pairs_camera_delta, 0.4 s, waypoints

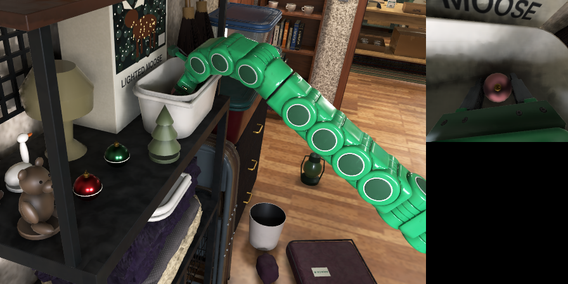R -107 -154 1216, -44 33 84, 40 -76 51, 56. Camera 1734, 7 -86 -50

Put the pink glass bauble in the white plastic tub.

position x=-1 y=+7 z=+3 rotation rx=-0.4 ry=+0.4 rz=-1.2 grip=-2
